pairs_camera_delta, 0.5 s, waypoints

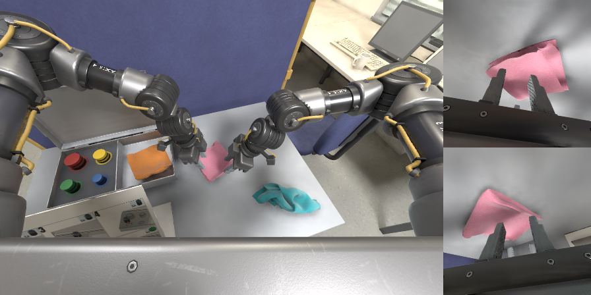R 23 62 605, -47 47 75, -5 83 -56, 39. L -71 47 610, 26 55 79, 10 -83 55, 37. Base. Head 0 56. Camera 598, 0 -56 -83

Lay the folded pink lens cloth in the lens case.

R: position x=-26 y=+5 z=+0 rotation rx=+0.4 ry=+12.6 rz=+17.0 grip=+4 | L: position x=-11 y=-14 z=+15 rotation rx=+0.4 ry=+11.6 rz=+16.1 grip=+3 | base forward=+0 left=+0 turn_left=+0.0 | head pan=-0.2 tilt=+0.0
